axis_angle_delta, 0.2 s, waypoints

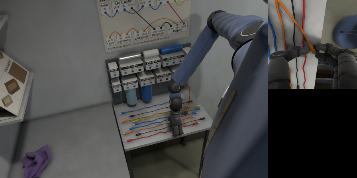R 412 -503 738, 0 0 -100, -62 78 0, 17, tips 0 -21 159, 15 19 160, -15 19 160. Base. Camera 155 474 1883, 38 -70 -61, -91 -41 -9

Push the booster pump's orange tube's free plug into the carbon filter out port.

position: 0.4 0.4 2.6; rotation: 0.43 0.85 0.31 0.1; gripper: 1.7; thumb: 0.0 0.1 0.0; index: 0.0 0.0 0.0; middle: 0.0 0.0 0.0
